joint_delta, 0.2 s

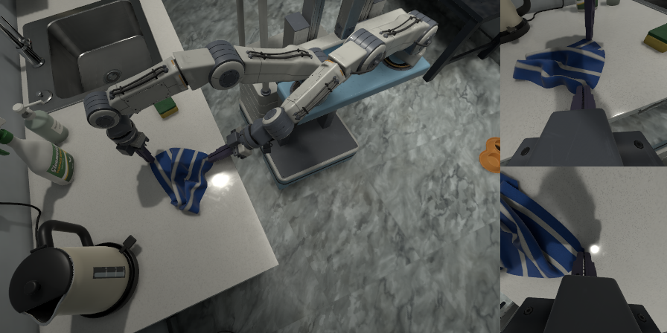R joints 88 55 40 2 85 -50, 312 -767 930, 4 1 -100, -62 -78 -3, 2. L joints -74 64 43 50 33 -64, 391 -584 929, -21 -79 -58, -97 26 0, 2. Torso joints 608. Camera 754 -575 1630, -38 11 -92, 39 92 -5

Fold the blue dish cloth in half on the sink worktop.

R491411582507431515503 L501453524505505503499
